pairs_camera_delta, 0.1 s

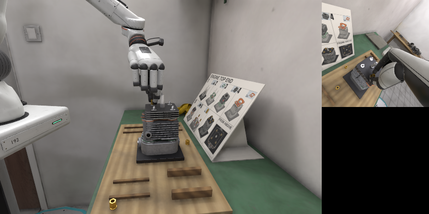R -29 -33 610, 1 96 28, 42 25 -87, 3, tips 21 49 177, 22 84 179, 9 62 106, -14 57 94, -30 55 85. Base. Camera 1144, -1 -96 -28

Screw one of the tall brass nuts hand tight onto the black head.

position x=+0 y=+1 z=+0 rotation rx=+0.0 ry=+8.5 rz=+2.5 grip=-3 thumb thumb_x=+0 thumb_y=+5 thumb_z=-1 index index_x=+0 index_y=-4 index_z=-1 middle middle_x=+0 middle_y=+0 middle_z=+0 ring ring_x=+0 ring_y=+0 ring_z=-1 little little_x=+0 little_y=+0 little_z=+0
